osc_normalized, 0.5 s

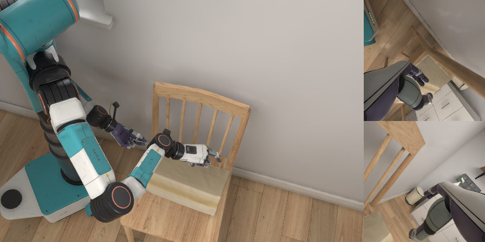R 444 -445 747, 30 -29 -91, 84 -36 40, 90, tips 15 -5 122, 24 99 120, 6 100 123, -8 31 78, -18 32 70. L 294 -177 590, 61 -79 8, -6 5 100, 26, tips 15 -27 122, 24 -68 123, 6 -68 123, -9 -31 78, -18 -32 70. Camera 42 -901 2142, 26 41 -88, 88 -48 3

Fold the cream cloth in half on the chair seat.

done
